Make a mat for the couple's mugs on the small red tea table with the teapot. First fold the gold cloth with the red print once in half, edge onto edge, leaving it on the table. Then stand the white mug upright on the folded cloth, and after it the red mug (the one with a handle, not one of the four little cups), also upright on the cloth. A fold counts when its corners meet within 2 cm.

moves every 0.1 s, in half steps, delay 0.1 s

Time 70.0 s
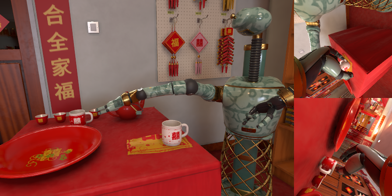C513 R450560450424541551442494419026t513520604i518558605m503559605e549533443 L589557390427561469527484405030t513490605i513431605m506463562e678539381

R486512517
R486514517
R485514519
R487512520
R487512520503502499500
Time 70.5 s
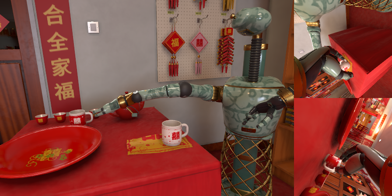C513 R444564454425541551442494419026t513520604i518558605m503559605e544536448 L589557390427561469527484405030t513490605i513431605m506463562e678539381

R486512517
R486512517
R489510515
R498506508
hold
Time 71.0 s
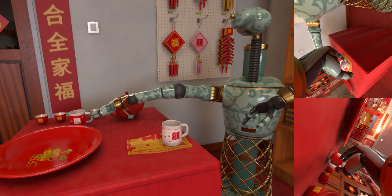C513 R439567459425541553441495420026t513520604i518558605m503559605e539539454 L589557390427561469527484405030t513490605i513431605m506463562e678539381

hold
hold
hold
R507500504
hold
R508498502
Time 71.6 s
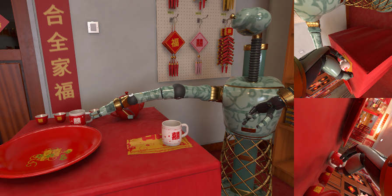C513 R439567459425541553441495420026t513520604i518558605m503559605e539539454 L589557390427561469527484405030t513490605i513431605m506463562e678539381

hold
hold
hold
R498506508
R489510515
R487510518
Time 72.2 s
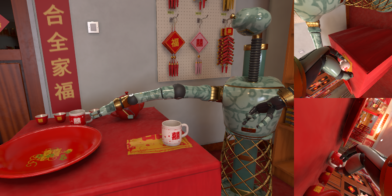C513 R439568460425541553441495419026t513520604i518558605m503559605e539540454 L589557390427561469527484405030t513490605i513431605m506463562e678539381

R488508516
R489510515
R491506516
hold
R504500505
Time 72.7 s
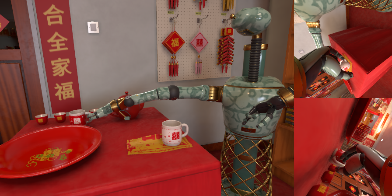C513 R434571464425540553441495420026t513520604i518558605m503559605e534542463 L589557390427561469527484405030t513490605i513431605m506463562e678539381

hold
hold
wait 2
Rt500504500i500496500m500495500
hold
Rt500504500i500496500m500495500
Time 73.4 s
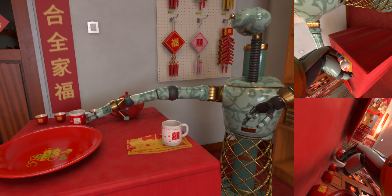C513 R434571464425541552441495419024t513521604i518558605m503558605e534543464 L589557390427561469527484405030t513490605i513431605m506463562e678539381

Rt500503500i500496500m500495500
Rt500503500i500496500m500495500
Rt500503500i500496500m500499500
Rt500503500i500496500
Rt500504500i500496500
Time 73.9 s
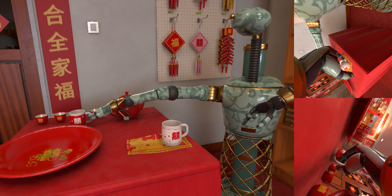C513 R434571464425541552441495419013t513526604i518551605m503551606e534543464 L589557390427561469527484405030t513490605i513431605m506463562e678539381

Ri500496500
Rt500504500i500499500
Rt500504500i500501500
Rt500501500i500499500m500499500
Rt500506498i500494498m500497499
hold
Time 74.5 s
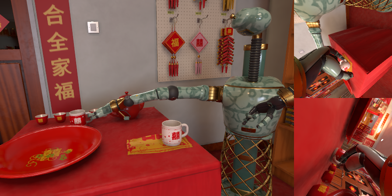C513 R434571464425541552441495419007t513531605i518549606m503552605e534543464 L589557390427561469527484405030t513490605i513431605m506463562e678539381

Rt500506498m500497499
hold
Ri500497499
Rt500503499
hold
R510500499
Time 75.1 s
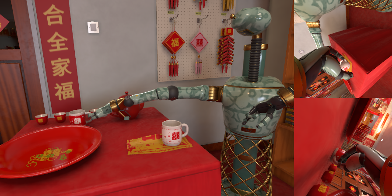C513 R434571464425541552441495419000t513534603i518544604m503550605e534543464 L589557390427561469527484405030t513490605i513431605m506463562e678539381

R517500494
R525500489t500503499e516486468
R527498488t500504499i499498500m500499500e518488464
R526496490t500499502i500501502m500498501e518498464
R524498490t500501501i500498501m500496500
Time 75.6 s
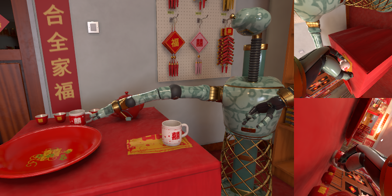C513 R437571461425540552441495419000t513535603i518544604m503549604e536540458 L589557390427561469527484405030t513490605i513431605m506463562e678539381

R524500490t500502501m500496500
R525500489m500495500
R519498490t501507497i499495498m500499499
Rt503521490i498485493m500494497
Rt504527486i498481491m501492496
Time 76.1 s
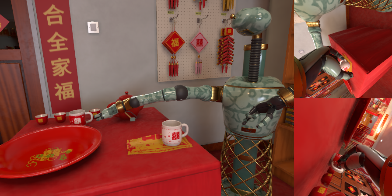C513 R442570458425540552441495419000t512535605i518543606m503544605e541540450 L589557390427561469527484405030t513490605i513431605m506463562e678539381

Rt503521490i498485493m501494497
Rt503511495i499492496m500500499
Rt502493500i500507501m499509501
Rt501480501i501518502m499512501
Rt500479502m500511501
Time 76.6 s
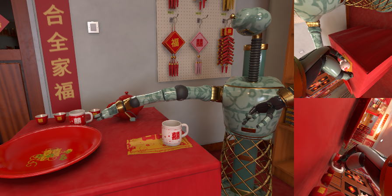C513 R442570458425541553441495420000t511539603i519543605m503545604e541540450 L589557390427561469527484405030t513490605i513431605m506463562e678539381

Rt500484501i500513500m500510501
Rm500506500
hold
Rt501499501i499500500
Rt501500501i499500500
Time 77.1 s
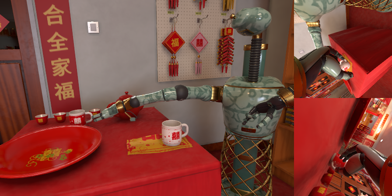C513 R442570458425541553441495419028t512519604i518559606m503559605e541540450 L589557390427561469527484405030t513490605i513431605m506463562e678539381

hold
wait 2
Re497496505
Re496486511
Re496480516
Re496482516
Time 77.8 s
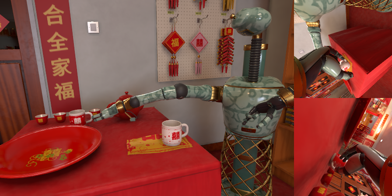C513 R442570458425541553441495420028t513519605i518559606m503559605e541538451 L589557390427561469527484405030t513490605i513431605m506463562e678539381

Re493486517
hold
R498498503e490498517
R490498510502498501500
R483498518503498502500
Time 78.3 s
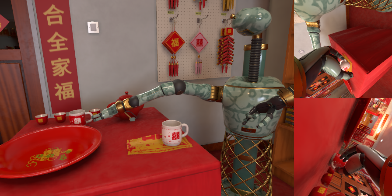C513 R441570459425541552441495419028t513519605i518559606m503559605e539534455 L589557390427561469527484405030t513490605i513431605m506463562e678539381

R480500519505498503500
R479500518
R479498518504498500500
R482508504505496498500
R484506505504496500500
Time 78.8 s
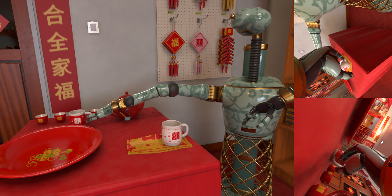C513 R434571463424538553443499418028t513519605i518559606m503559605e534539465 L589557390427561469527484405030t513490605i513431605m506463562e678539381

R488490525503502504500
R497484526
R505492507499500502500
hold
hold
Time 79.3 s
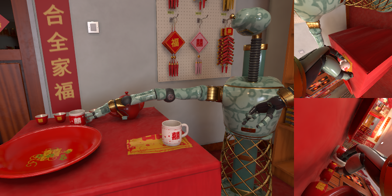C513 R431570466424536554442499418028t513519605i518559606m503559605e531547472 L589557390427561469527484405030t513490605i513431605m506463562e678539381

hold
Rm501500500
Rt501508500
Rt502518498
Rt502517498
hold
Rt501509498
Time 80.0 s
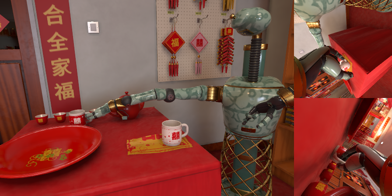C513 R431570466424536554442499418013t514534604i518559606m504559605e531547472 L589557390427561469527484405030t513490605i513431605m506463562e678539381

Rt500510497
Rt500511497
Rt499509497
Rt499504498
Rt498496500
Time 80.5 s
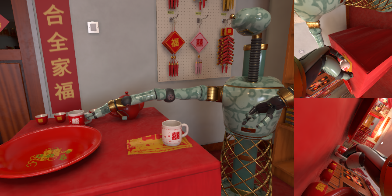C513 R431570466424536554442499418002t514546601i518559606m504560605e531547472 L589557390427561469527484405030t513490605i513431605m506463562e678539381

Rt497489502
Rt497484503
Rt500493502
Rt502500501
Rt503504500
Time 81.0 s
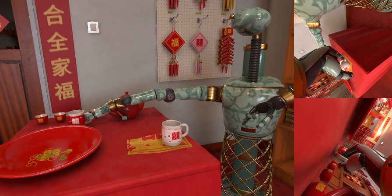C513 R431570466424536554442499418014t512533603i518559606m504560605e531547472 L589557390427561469527484405030t513490605i513431605m506463562e678539381

Rt503508498i500490500m499500500
Rt502507498i500489499m499490501
Ri500488498
Ri500486496
Rt501504498i500486496
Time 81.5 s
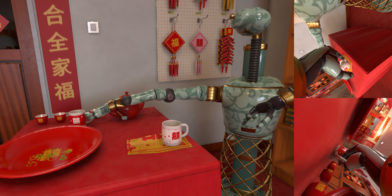C513 R431570466424536554442499418000t515540602i518550605m503553607e531547472 L589557390427561469527484405030t513490605i513431605m506463562e678539381

Rt501507496i499487495
Rt501511494i498486494
Rt502515492i497484492
Rt502518491i498484492
Rt503521489i498483491
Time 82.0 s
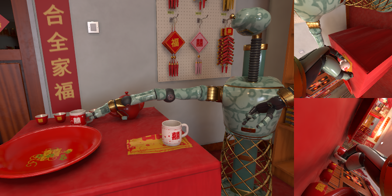C513 R431570466424536554442499418000t514539602i520545604m503551607e531547472 L589557390427561469527484405030t513490605i513431605m506463562e678539381

hold
Rt501504499i499495498
Rt501502500i500492497
Ri500488494
Ri499484492
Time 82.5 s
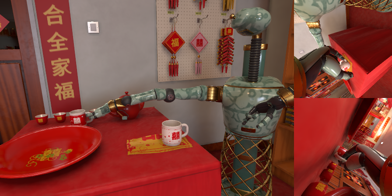C513 R431570466424536554442499418000t512539603i517546605m503550607e531547472 L589557390427561469527484405030t513490605i513431605m506463562e678539381

Rt502505498i499484492
hold
Rt503507497i497486493
R513506485500498500500t504513494i498486493
R522508478t506518490
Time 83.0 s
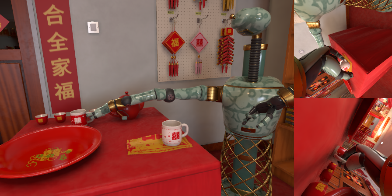C513 R431570465424536553442499418000t512537603i519541603m503548606e531547472 L589557390427561469527484405030t513490605i513431605m506463562e678539381

R528500491t507522487i498488493
R529492502500502500500t510524485m500499500
R527492497t511523486i500488493m500496500
R528494491t513519490m500495500
R527496488
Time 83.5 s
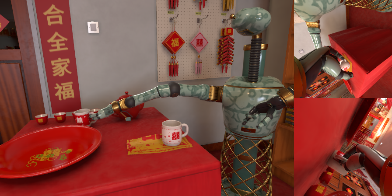C513 R437571462423536553443499418000t510543600i515544604m503548607e535538462 L589557390427561469527484405030t513490605i513431605m506463562e678539381

R526496487
R522498489
hold
hold
hold
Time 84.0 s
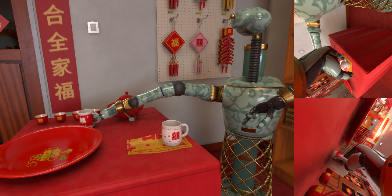C513 R441570459423536553443499418000t509543601i514544604m503547607e539536455 L589557390427561469527484405030t513490605i513431605m506463562e678539381

hold
hold
R503498499
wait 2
R503498502
hold
Re496500507
